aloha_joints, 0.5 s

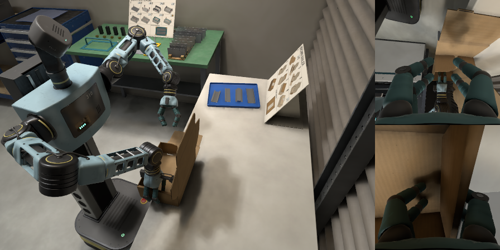R joints 104 21 -123 100 -84 68 -23, 439 -91 821, 1 -12 -99, 12 -98 12, 41, tips 19 -29 131, 19 28 131, -19 28 131, -19 -28 131. L joints 37 105 -57 134 -53 44 22, 336 235 899, 14 -64 -75, 97 23 -1, 35, tips 18 37 131, 19 -14 131, -19 -15 131, -19 37 131. Torso joints 645. Base. Camera 816 -522 1687, -33 66 -67, 92 40 -6
[0.647, 1.830, -0.997, 2.334, -0.933, 0.766, 0.392, 0.31, 0.018, 0.037, 0.131, 0.019, -0.014, 0.131, -0.019, -0.015, 0.131, -0.019, 0.037, 0.131, 1.816, 0.368, -2.142, 1.748, -1.460, 1.179, -0.399, 0.36, 0.019, -0.029, 0.131, 0.019, 0.028, 0.131, -0.019, 0.028, 0.131, -0.019, -0.028, 0.131, 0.645, 0.000, 0.000, 0.000]

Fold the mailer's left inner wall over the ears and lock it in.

[0.848, 1.903, -1.704, 2.201, -0.245, 0.667, -0.619, 0.31, 0.018, 0.037, 0.131, 0.019, -0.014, 0.131, -0.019, -0.014, 0.131, -0.019, 0.037, 0.131, 1.807, 0.353, -2.153, 1.740, -1.472, 1.178, -0.388, 0.40, 0.019, -0.032, 0.132, 0.019, 0.029, 0.131, -0.019, 0.028, 0.131, -0.019, -0.036, 0.132, 0.645, 0.000, 0.000, 0.000]
